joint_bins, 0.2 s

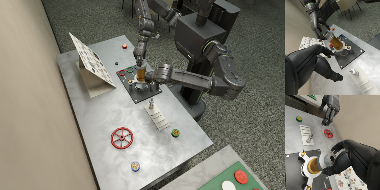R joints 135 31 -118 119 95 -45 49, 452 -17 249, -1 -1 -100, 79 62 -1, 58, tips 13 4 105, 20 75 106, 5 74 106, -8 34 56, -18 33 50. L joints 109 54 -97 95 131 -74 -52, 488 177 248, 0 0 -100, 2 100 0, 66, tips 12 0 105, 20 -79 106, 5 -79 106, -8 -34 56, -18 -33 50. Torso joints 593. Base. Camera 816 653 916, -29 -53 -80, -88 48 0

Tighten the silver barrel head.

96 138 156 107 176 115 15 185 128 128 128 128 128 128 128 128 128 128 128 128 128 128 128 128 128 128 128 128 128 128 210 128 128 128 128 128 128 128 128 128 128 128 128 128 128 128 128 128 128 128
